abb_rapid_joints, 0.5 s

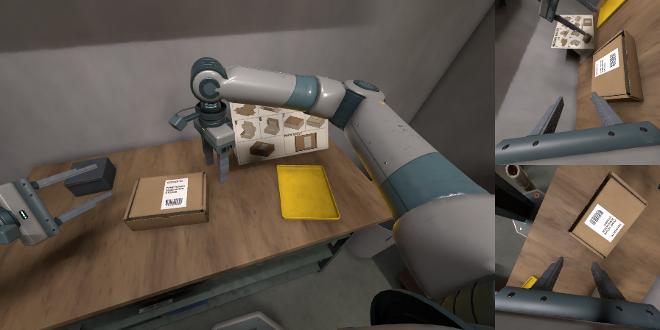R joints 85 21 -77 108 90 -99 155, 534 -23 1034, -1 6 -100, 93 37 1, 70. L joints 52 87 -70 136 -153 16 -10, 544 285 1054, 73 -57 -37, -55 -18 -82, 70. Torso joints 734. Base. Head -14 46. Camera 133 -17 1460, 67 -17 -72, -24 -97 0
T_ROB_R: MoveAbsJ [85.1,21.3,-76.6,108.4,89.9,-99.3,155.0], vmax, fine, tool0;
T_ROB_R: g_MoveTo 69.7;
T_ROB_L: MoveAbsJ [51.7,87.0,-70.2,136.5,-152.9,15.9,-10.0], vmax, fine, tool0;
T_ROB_L: g_MoveTo 69.6;
Set_torso [734.3];
Set_base [0.0,0.0,0.0];
Set_head [-13.9,46.0];

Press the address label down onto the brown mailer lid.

T_ROB_R: MoveAbsJ [87.2,27.5,-77.6,110.7,93.0,-98.6,151.8], vmax, fine, tool0;
T_ROB_L: MoveAbsJ [52.3,87.0,-70.6,136.5,-152.5,15.9,-10.2], vmax, fine, tool0;
Set_head [-14.0,45.9];
